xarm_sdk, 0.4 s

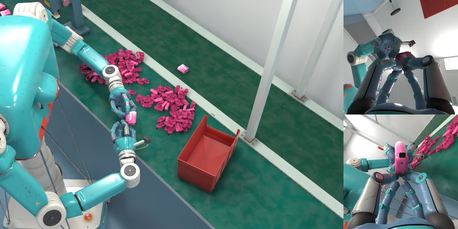R 369 19 141, -23 97 7, -32 -1 -95, 12, tips 0 -13 123, 13 0 123, 0 12 123, -13 0 123. L 383 54 156, 35 -94 -1, 89 34 -31, 9, tips 0 18 121, 6 0 116, 0 -5 115, -18 0 122. Camera 539 -938 1376, 1 64 -77, 100 2 3
right.set_servo_cartesian([369.3, 18.8, 140.7, -85.6, 18.2, 14.9])
right.set_gripper_position(84)
right.move_thumb(0.0, -13.4, 122.8)
right.move_index(12.8, 0.0, 122.7)
right.move_middle(0.0, 12.4, 122.6)
right.move_ring(-12.5, 0.0, 122.6)
left.set_servo_cartesian([382.7, 53.8, 155.7, -92.3, 72.0, -161.8])
left.set_gripper_position(63)
left.move_thumb(0.0, 17.6, 121.1)
left.move_index(5.8, 0.0, 115.6)
left.move_middle(0.0, -5.1, 115.1)
left.move_ring(-17.7, 0.0, 121.5)

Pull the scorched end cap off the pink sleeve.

right.set_servo_cartesian([367.4, 16.7, 139.4, -85.6, 18.2, 14.9])
right.set_gripper_position(80)
right.move_thumb(0.0, -12.9, 123.4)
right.move_index(12.7, 0.0, 123.3)
right.move_middle(0.0, 12.4, 123.5)
right.move_ring(-12.4, 0.0, 123.1)
left.set_servo_cartesian([385.2, 55.3, 157.1, -92.4, 72.0, -161.9])
left.set_gripper_position(0)
left.move_thumb(0.0, 9.6, 117.1)
left.move_index(4.8, 0.0, 114.6)
left.move_middle(0.0, -4.1, 115.1)
left.move_ring(-1.7, 0.0, 112.5)
